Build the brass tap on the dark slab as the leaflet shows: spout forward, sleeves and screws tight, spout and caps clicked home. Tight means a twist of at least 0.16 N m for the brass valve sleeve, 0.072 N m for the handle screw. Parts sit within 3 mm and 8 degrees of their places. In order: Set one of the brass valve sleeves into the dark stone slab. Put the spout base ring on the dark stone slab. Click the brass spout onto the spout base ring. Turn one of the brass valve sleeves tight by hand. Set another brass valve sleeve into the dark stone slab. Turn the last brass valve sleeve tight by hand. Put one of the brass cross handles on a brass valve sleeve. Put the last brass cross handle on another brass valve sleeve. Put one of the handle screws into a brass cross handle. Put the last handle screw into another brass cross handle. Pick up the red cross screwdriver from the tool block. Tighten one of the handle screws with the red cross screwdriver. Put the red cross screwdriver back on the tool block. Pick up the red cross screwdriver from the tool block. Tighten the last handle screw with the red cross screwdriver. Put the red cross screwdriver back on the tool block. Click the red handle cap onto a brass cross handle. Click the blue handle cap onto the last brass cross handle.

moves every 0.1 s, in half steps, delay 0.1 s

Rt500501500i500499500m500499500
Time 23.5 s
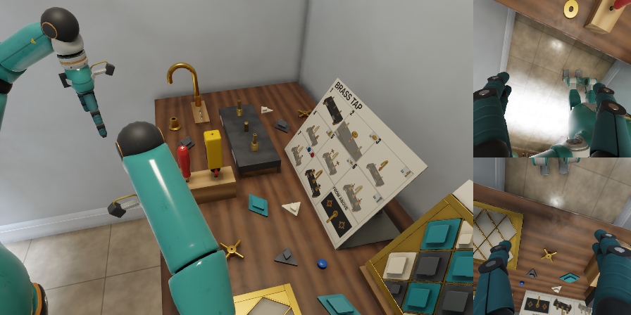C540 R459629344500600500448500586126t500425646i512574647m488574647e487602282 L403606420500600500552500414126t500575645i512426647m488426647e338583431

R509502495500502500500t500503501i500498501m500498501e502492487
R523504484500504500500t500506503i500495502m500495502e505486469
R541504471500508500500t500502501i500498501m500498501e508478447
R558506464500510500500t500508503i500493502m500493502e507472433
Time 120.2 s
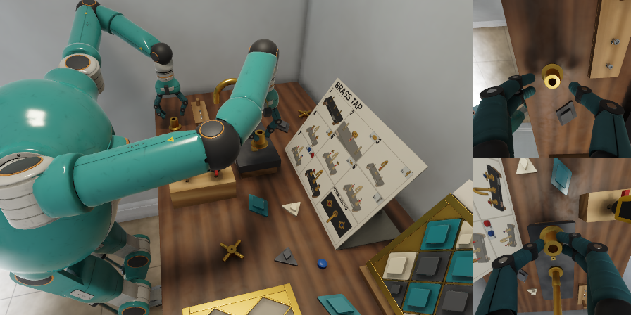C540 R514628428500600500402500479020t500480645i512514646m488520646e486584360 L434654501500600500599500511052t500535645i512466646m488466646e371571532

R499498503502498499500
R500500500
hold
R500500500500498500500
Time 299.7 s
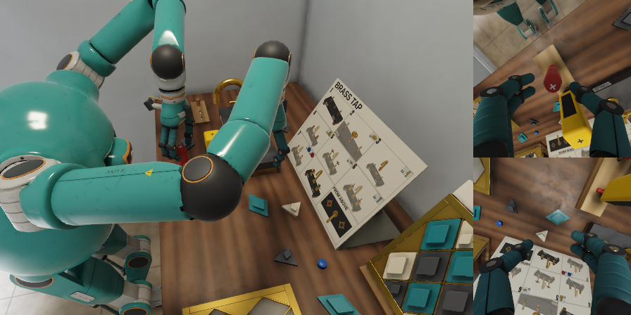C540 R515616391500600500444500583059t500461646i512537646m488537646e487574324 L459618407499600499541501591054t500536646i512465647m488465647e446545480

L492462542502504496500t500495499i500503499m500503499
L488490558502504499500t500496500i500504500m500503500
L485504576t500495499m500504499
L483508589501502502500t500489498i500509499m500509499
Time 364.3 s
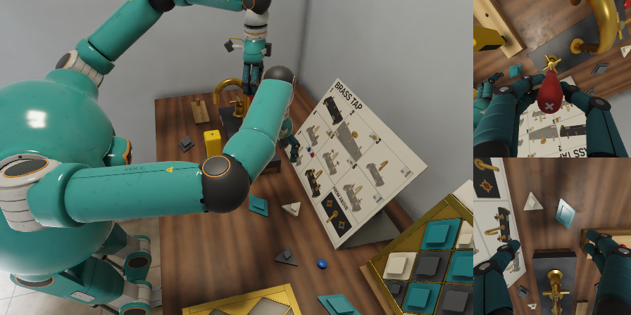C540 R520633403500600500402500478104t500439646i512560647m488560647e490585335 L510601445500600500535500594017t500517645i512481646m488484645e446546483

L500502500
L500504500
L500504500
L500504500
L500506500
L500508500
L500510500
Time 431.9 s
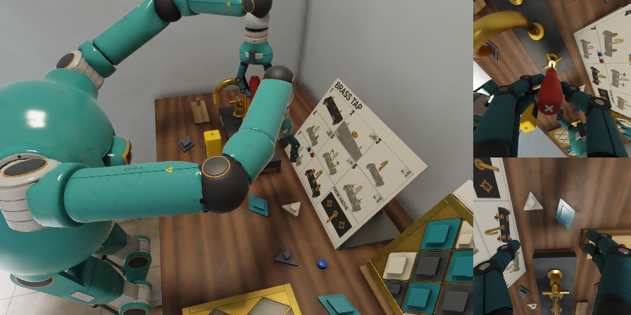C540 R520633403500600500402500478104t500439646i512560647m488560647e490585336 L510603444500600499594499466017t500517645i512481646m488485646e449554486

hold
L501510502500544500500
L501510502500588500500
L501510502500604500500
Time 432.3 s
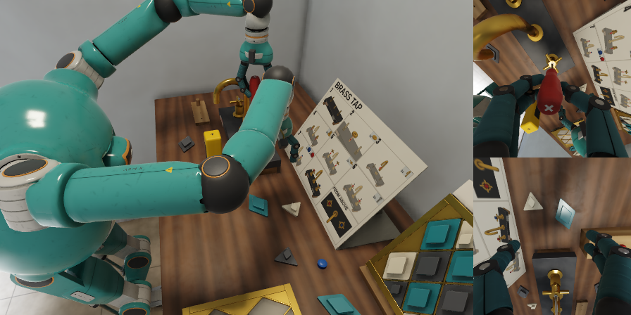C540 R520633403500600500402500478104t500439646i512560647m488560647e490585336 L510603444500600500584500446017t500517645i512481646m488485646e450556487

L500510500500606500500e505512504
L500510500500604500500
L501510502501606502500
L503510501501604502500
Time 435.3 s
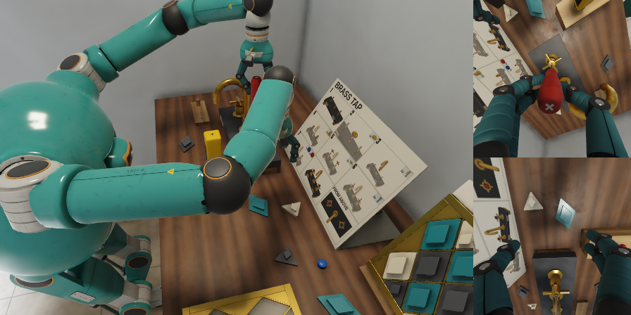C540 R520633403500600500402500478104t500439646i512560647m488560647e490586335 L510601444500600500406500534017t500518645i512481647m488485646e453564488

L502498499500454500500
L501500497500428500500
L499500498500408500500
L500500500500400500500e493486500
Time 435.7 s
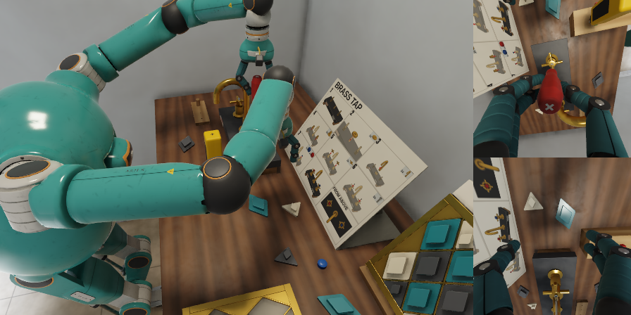C540 R520633403500600500402500478104t500439646i512560647m488560647e490586335 L510601444500600500401500484017t500518645i512481647m488485646e453563487

L501500502500396500500
L500500500500396500500
L500504500500396500500
L500498500499396498500
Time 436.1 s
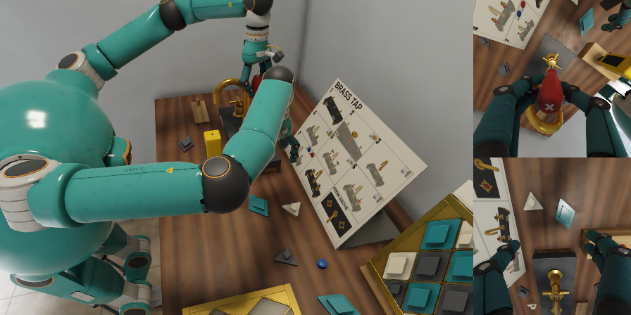C540 R520634403500600500402500478104t500439646i512560647m488560647e490585336 L511601444500600500441500419017t500518645i512481647m488485646e452560487

L500498500500396500500
L500500500500396500500e494484497
L500502500500396500500
L500500500500394500500
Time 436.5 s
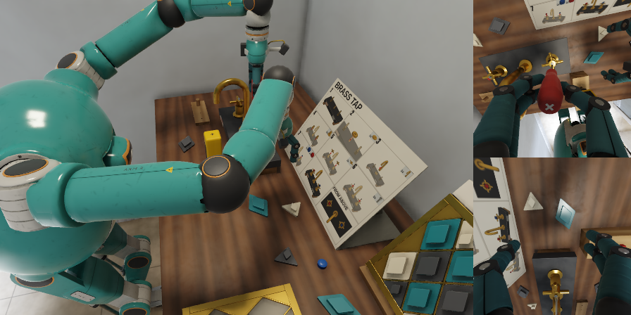C540 R520633403500600500402500478104t500439646i512560647m488560647e490584336 L511601444500600500516500401017t500518645i512481647m488485646e451557487

L501504502500396500500
L500498500500398500500
L500498500500396500500e492484495
L500500500500396500500
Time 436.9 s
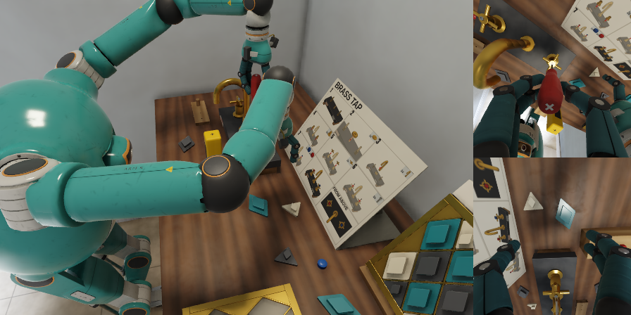C540 R520633403500600500402500478104t500439646i512560647m488560647e490585336 L511601444500600500581500441017t500518645i512481647m488485646e450555486

L500500500500396500500
L500498500500396500500
L498500501500396500500e492482495
L500500500500396500500
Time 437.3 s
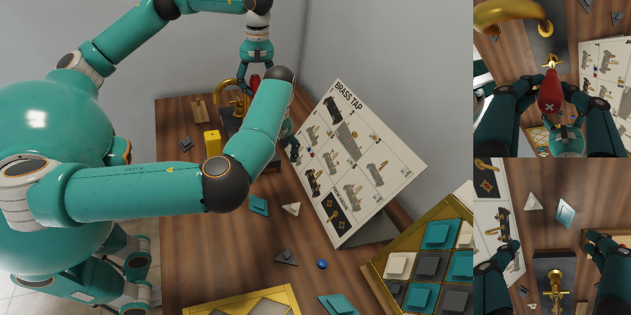C540 R520633403500600500402500478104t500439646i512560647m488560647e490585336 L510601444500600500599500516017t500518645i512481647m488485646e449552485

L502500499500398500500
L500506500500396500500
L500500500500400500500
L500498500500416500500e492484491
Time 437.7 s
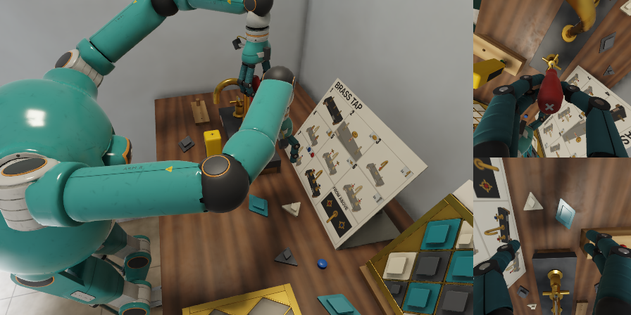C540 R520634403500600500402500478104t500439646i512560647m488560647e490585336 L511602444500600500560500580017t500518645i512481647m488485646e447549484

L500500500500440500500
L500500500500468500500
L500498500
hold
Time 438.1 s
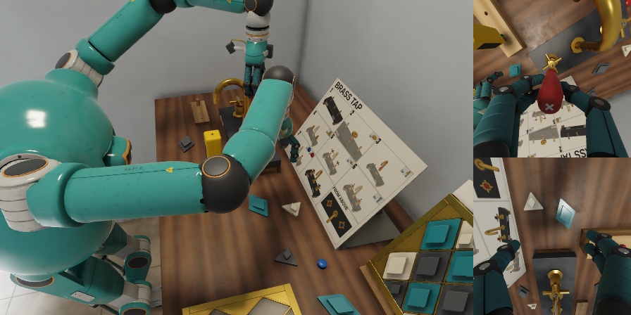C540 R520633403500600500402500478104t500439646i512560647m488560647e490585336 L511602444500600500535500594017t500518645i512481647m488485646e447547483

hold
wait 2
L497500499
L496502500
hold
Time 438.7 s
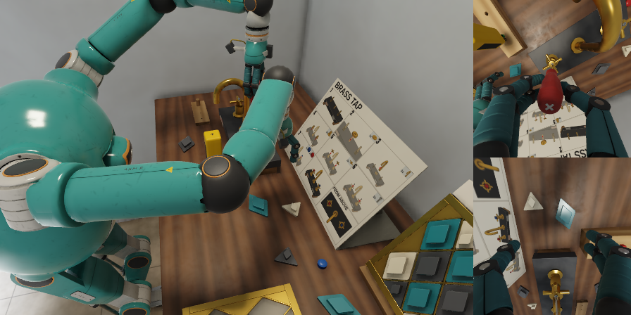C540 R520633403500600500402500478104t500439646i512560647m488560647e490585336 L510602444500600500535500594017t500518645i512481647m488485646e447547483

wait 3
L500502500
L499504498
L500506500
hold
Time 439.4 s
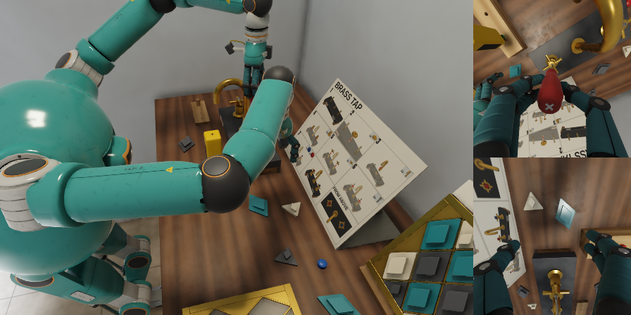C540 R520633403500600500402500478104t500439646i512560647m488560647e490585336 L510602444500600500535500594017t500518645i512481647m488485646e447547483

L501506502
L499510503
L498510501
L500512500
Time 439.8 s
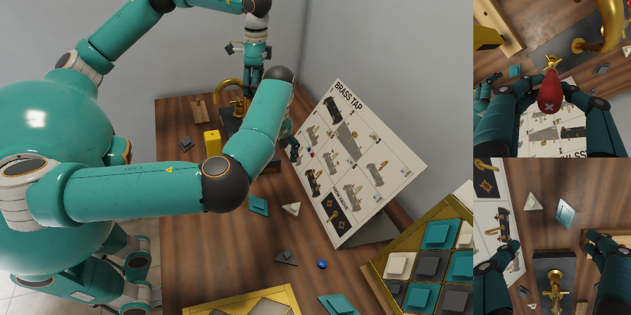C540 R520633403500600500402500478104t500439646i512560647m488560647e490585336 L510603444500600500535500594017t500518645i512481646m488485645e446547484

hold
hold
hold
L501510502500542500500
L501510502500586500500
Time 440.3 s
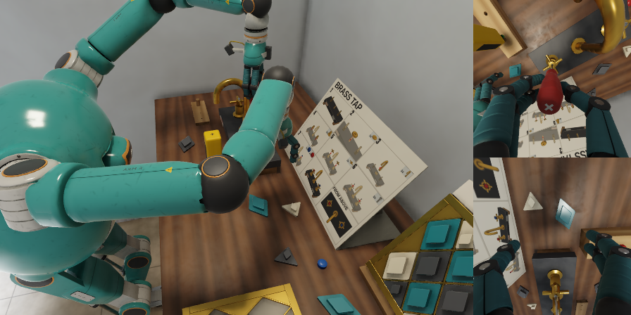C540 R520634403500600500402500478104t500439646i512560647m488560647e490585336 L510603444501600500546500589017t500517645i512481646m488485645e447548484

L501510502501604502500
L501508502501604502500
L501510502500604500500e506514506
L501510502500606500500
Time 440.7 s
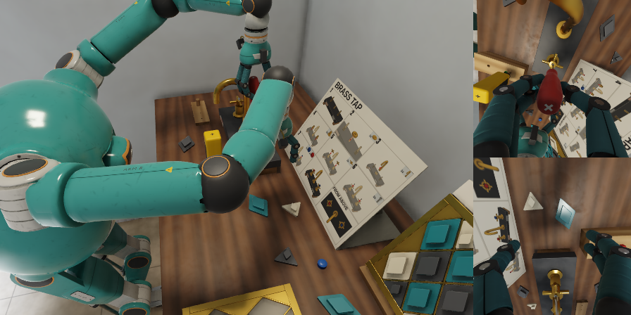C540 R520633403500600500402500478104t500439646i512560647m488560647e490585336 L510603444501600500595500531017t500517645i512481646m488485645e448551486

L500510500501606502500
L501510502501598502500
L501512502500562500500
hold
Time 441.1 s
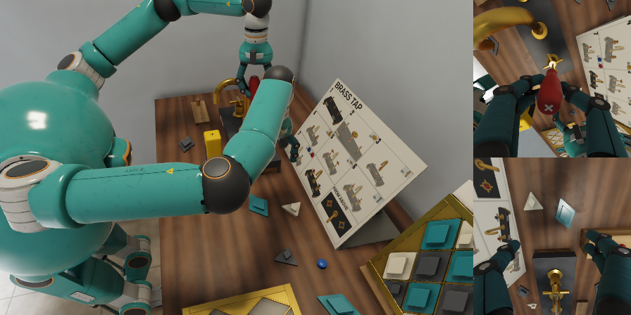C540 R520633403500600500402500478104t500439646i512560647m488560647e490585335 L510603444501600500594499467017t500517645i512481646m488485645e449554487

L500512500501504502500
hold
L501510502501508502500
L501510502501544502500
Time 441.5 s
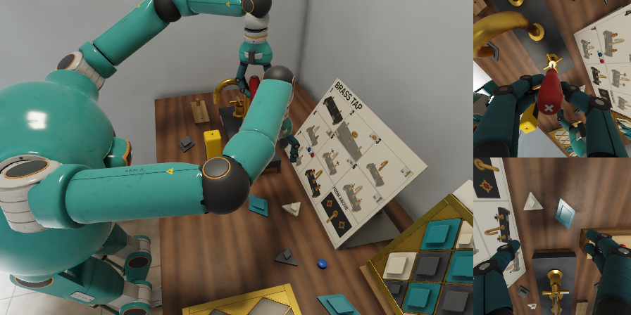C540 R520633403500600500402500478104t500439646i512560647m488560647e490586335 L510603444501600500593499463017t500517645i512481646m488485645e449554487

L500510500500582500500
L500512500500602500500e506514506
L500512500501606502500
L500512500501606502500
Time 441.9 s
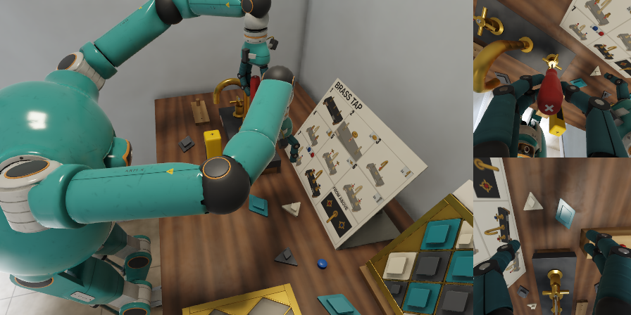C540 R520633403500600500402500478104t500439646i512560647m488560647e490586335 L510603444501600500549500413017t500517645i512481646m488485645e450557487

L501512502501606502500
L501512502501606502500
L500512500501598502500e504510502
L500512500501562502500
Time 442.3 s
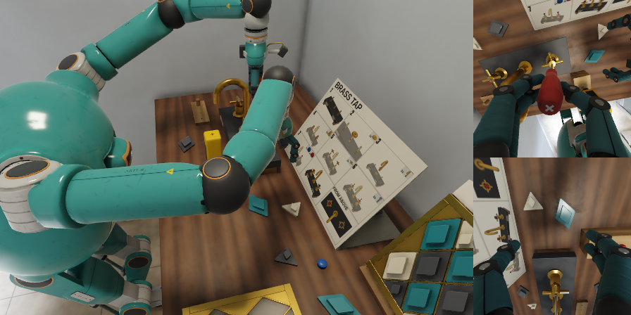C540 R520633403500600500402500478104t500439646i512560647m488560647e490585335 L510603444501600500475500403017t500518645i512481646m488485645e451559488

hold
hold
hold
L501512502499544503500
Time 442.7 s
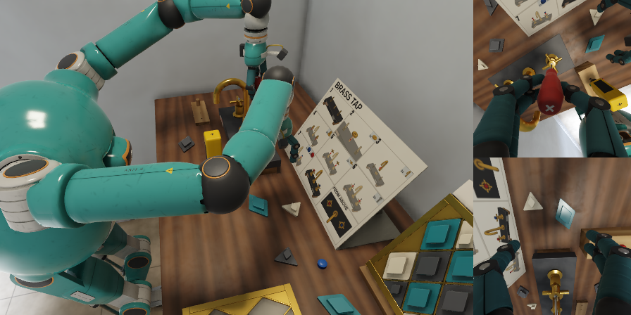C540 R520634403500600500402500478104t500439646i512560647m488560647e490585336 L510603444501600500465500406017t500518645i512481646m488485645e451559488

L499512503501588502500
L501512502501604502500
L501512502501606502500t500483493m500507498
L501512502501604502500
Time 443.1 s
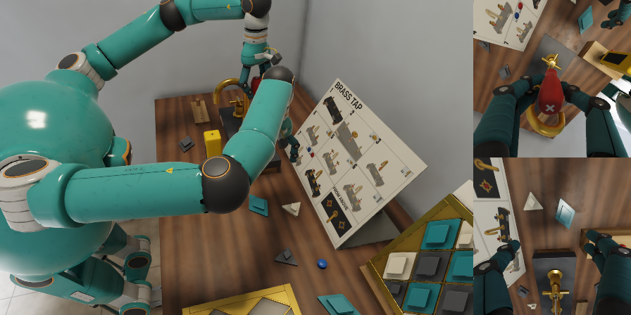C540 R520633403500600500402500478104t500439646i512560647m488560647e490585336 L510603444501600500413501451017t500517645i512481646m488485645e452562488

L499512503501606502500e502510503
L499512503501606502500
L499512503501600502500
L501512502501562502500
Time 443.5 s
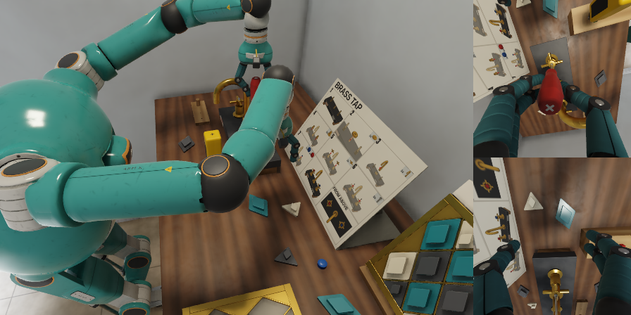C540 R520633403500600500402500478104t500439646i512560647m488560647e490585336 L510603444501600500403501525017t500517645i512481646m488485645e453564489

L501512502501524502500
hold
hold
L501508502t500481491i500520493m500509497
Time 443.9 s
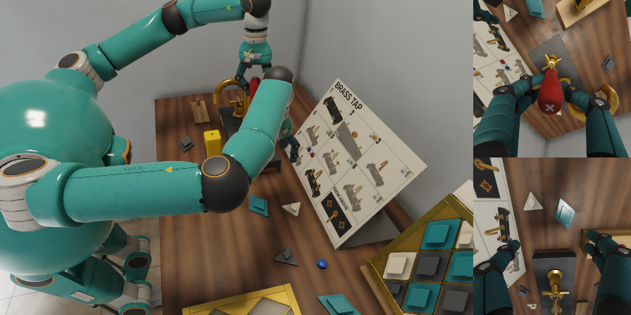C540 R520633403500600500402500478104t500439646i512560647m488560647e490585336 L510603444501600500406501535017t500517645i512481646m488485645e453564489

L500506500t500475487i500524490m500514495
L500500500t500474487i500525490
L498496501m500515494
L498492501
L498490501500496500500i500525489
L500494500500478500500
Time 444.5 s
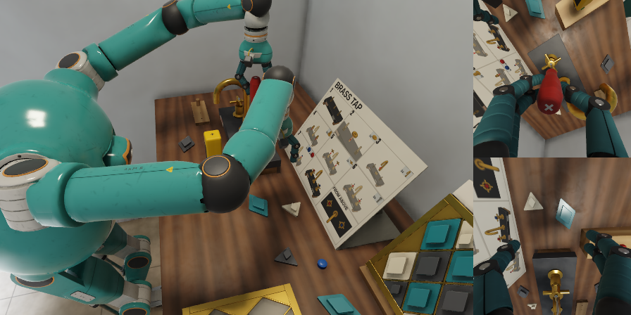C540 R520633403500600500402500478104t500439646i512560647m488560647e490585336 L510601444500600500406500535017t500517645i512481647m488485645e453564488

L502498499500454500500
L502500499500428500500
L502500499500408500500
L500500500500398500500e496486498
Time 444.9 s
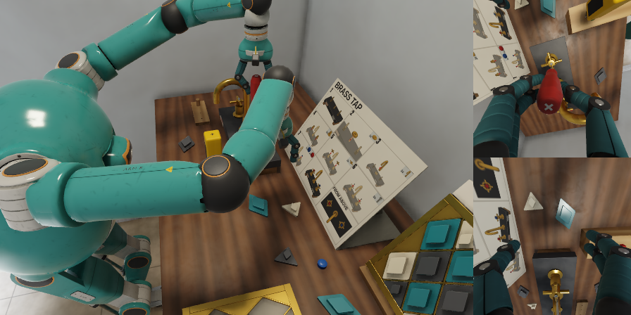C540 R520633403500600500402500478104t500439646i512560647m488560647e490585336 L510601444500600500400500493017t500517645i512481646m488485645e453562488

L500502500500396500500
L500500500500398500500
L500502500500398500500
L502502499500396500500
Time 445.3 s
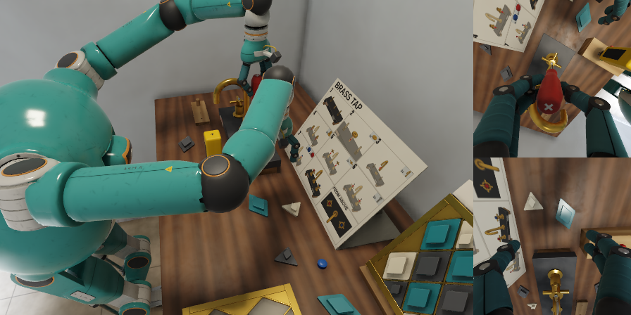C540 R520633403500600500402500478104t500439646i512560647m488560647e490585336 L510601444500600500433500425017t500517645i512481647m488485645e452560488

Re502500499 L502502499499396498500e495486499
L500500500499396498500
L498498501500396500500
L500496500500396500500
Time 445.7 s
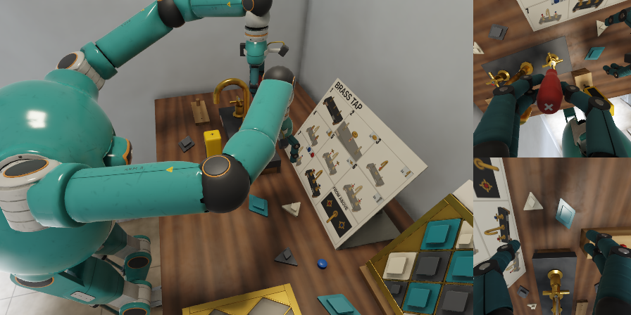C540 R520634403500600500402500478104t500439646i512560647m488560647e490585335 L510601444500600500506500400017t500517645i512481647m488485645e451557487

L502502499500396500500e494484494
L500502500500396500500
L500500500500396500500
L498502501500396500500
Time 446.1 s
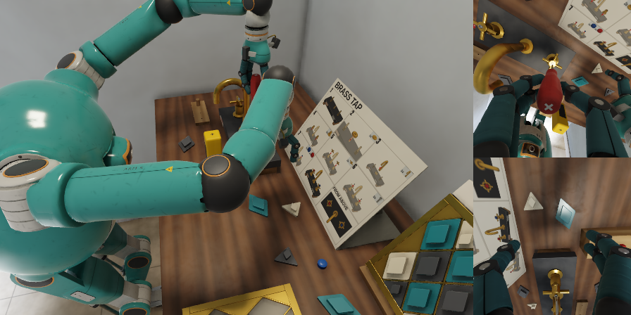C540 R520633403500600500402500478104t500439646i512560647m488560647e490585335 L510601444500600500575500434017t500517645i512481647m488485645e450554486

L500500500500396500500
L500500500500396500500
L500500500500398500500e491482493
L498498501500396500500
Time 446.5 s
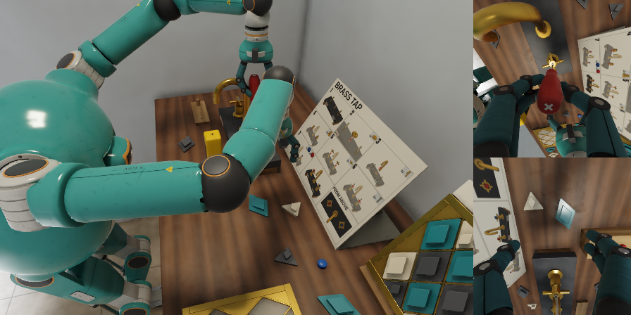C540 R520633403500600500402500478104t500439646i512560647m488560647e490585335 L510602444500600500600500506017t500517645i512481647m488485645e448552485

L498498501500394500500
L500500500500396500500
L501500502500400500500
L500500500500418500500
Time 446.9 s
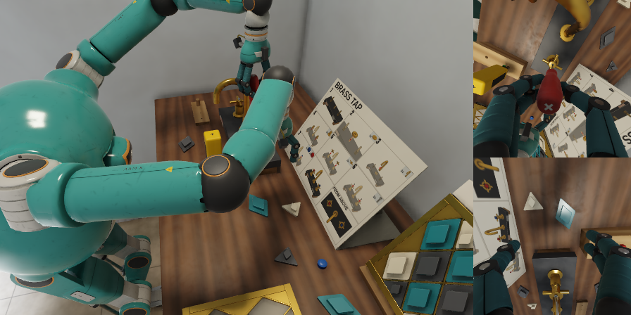C540 R520633403500600500402500478104t500439646i512560647m488560647e490585335 L510601444500600500566500575017t500517645i512481647m488485645e447548484

L499500498500442500500e494486494
Re500506500 L500500500500470500500
hold
L500504500500498500500
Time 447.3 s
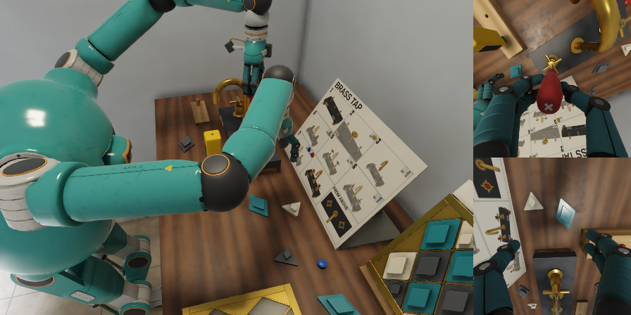C540 R520634403500600500402500478104t500439646i512560647m488560647e490586336 L510601444500600500535500594017t500517645i512481647m488485645e447547483

hold
hold
hold
L501502502
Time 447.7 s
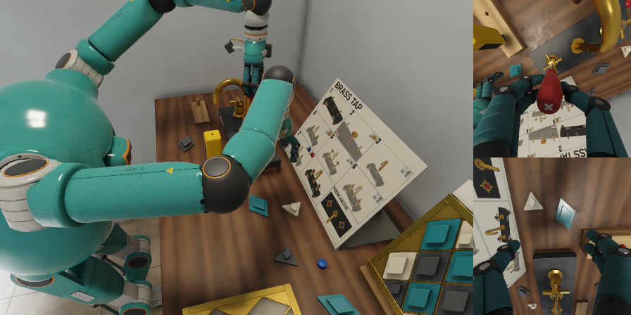C540 R520633403500600500402500478104t500439646i512560647m488560647e490585336 L510601444500600500535500594017t500517645i512481647m488485645e446547483

hold
L502504499
L502504499
L500506500
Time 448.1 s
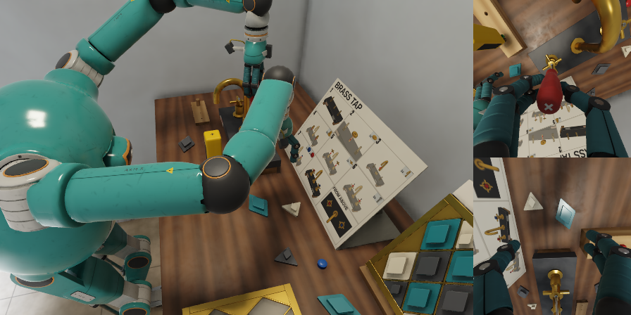C540 R520633403500600500402500478104t500439646i512560647m488560647e490585336 L510602444500600500535500594017t500517645i512481647m488485645e447547483

L500506500
L500508500
L500510500
L501514502
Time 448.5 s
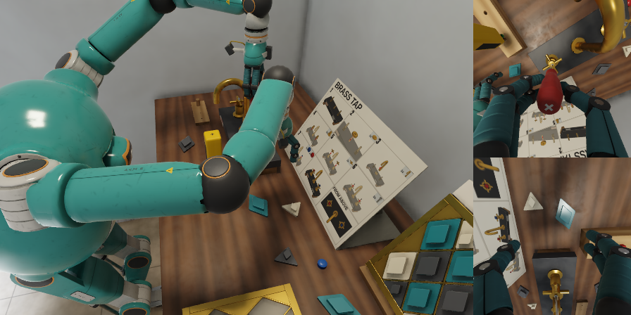C540 R520633403500600500402500478104t500439646i512560647m488560647e490585336 L510603444501600500535500594016t500517645i512481646m488485645e446547484

L501516502
L503518501
L503520501
L501520502
L499522503
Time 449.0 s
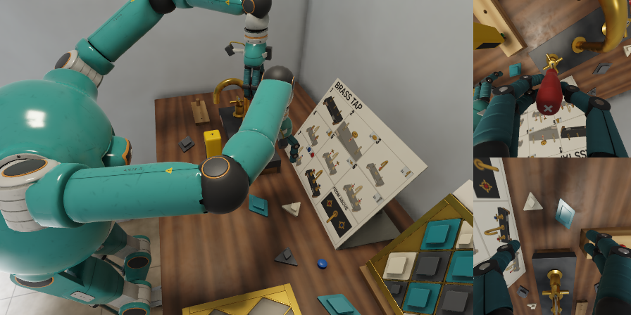C540 R520634403500600500402500478104t500439646i512560647m488560647e490585336 L510603444501600500535500594016t500516644i512481646m488485645e447548484

Li500523491m500517493
hold
hold
L500522504501512502500
L500522504501522502500
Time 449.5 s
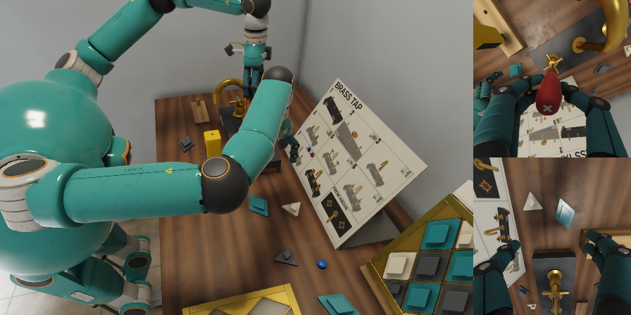C540 R520634403500600500402500478104t500439646i512560647m488560647e490585336 L510603444501600500536500593016t500516644i512481646m488485645e447548484

L502522503501526502500
L502522503501526502500
L502522503501518502500
hold
